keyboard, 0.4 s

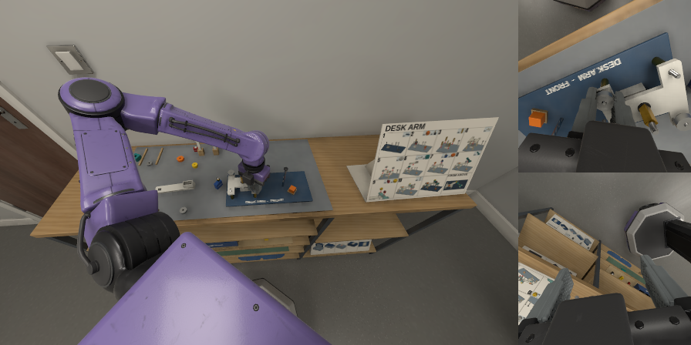R 468 314 22, 0 100 0, -64 0 -77, 94. L -16 534 352, 0 100 0, -86 0 51, 23. Base. Head 34 52. Camera 615, 0 78 62, 100 0 0

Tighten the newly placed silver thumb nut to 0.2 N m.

L> e1 z15
